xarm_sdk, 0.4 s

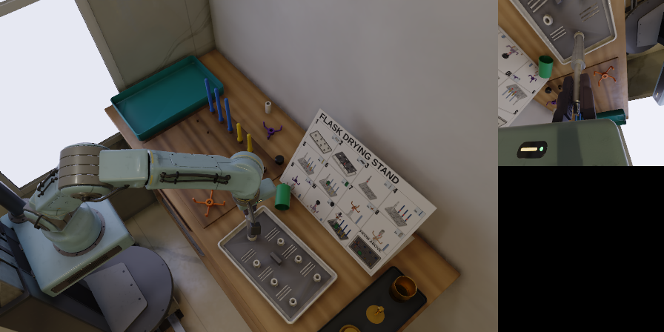R 480 -350 211, 0 2 -100, -98 18 0, 11. Base. Camera 246 -743 1145, 29 45 -84, 80 -60 -5
arm.set_servo_cartesian([479.9, -349.8, 211.4, -180.0, 0.9, -100.5])
arm.set_gripper_position(127)
base.move(0.0, 0.0, 0.0)

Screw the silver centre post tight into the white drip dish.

arm.set_servo_cartesian([482.2, -347.5, 210.3, -180.8, 0.9, -150.2])
arm.set_gripper_position(0)
base.move(0.0, -0.1, 0.0)
